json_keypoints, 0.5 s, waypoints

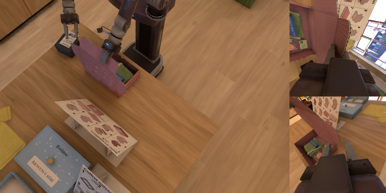R 475 -107 234, 64 64 -42, 71 -70 0, 45. L 506 191 314, 71 0 -71, 71 0 71, 22. Base. Camera 864 704 1355, -31 -20 -93, -63 78 4
{"right": {"points": [398.4, -184.7, 284.5, 451.9, -84.6, 233.8, 498.1, -130.4, 233.8]}, "left": {"points": [421.0, 190.8, 398.6, 520.4, 190.8, 328.3, 490.8, 190.8, 298.8]}, "base": [0.0, 0.0, 0.000]}

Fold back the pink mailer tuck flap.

{"right": {"points": [399.0, -184.5, 284.5, 452.5, -84.4, 233.8, 498.7, -130.2, 233.7]}, "left": {"points": [422.1, 190.2, 394.4, 518.3, 190.8, 320.8, 494.6, 190.7, 297.4]}, "base": [0.1, 0.0, 0.000]}
